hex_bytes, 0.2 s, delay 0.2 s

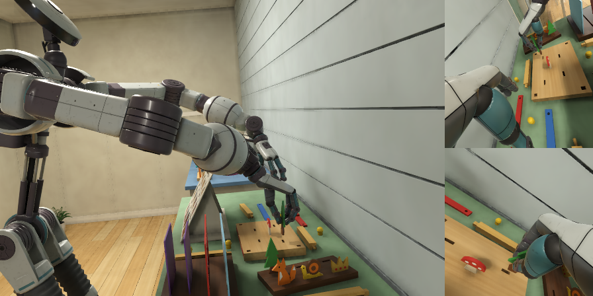R 167 384 1160, 1 100 0, 100 -1 3, 0, tips 20 50 153, 28 69 155, 6 71 154. L 173 318 1489, 0 100 0, -47 0 88, 119, tips 21 14 152, 30 -130 154, 6 -130 154. Base. Camera 1252, -1 11 99, 100 9 0

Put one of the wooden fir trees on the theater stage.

80280782B8038127F8FFF800800800800800800800800800800800800800800800000800800800800800800800800800800800800
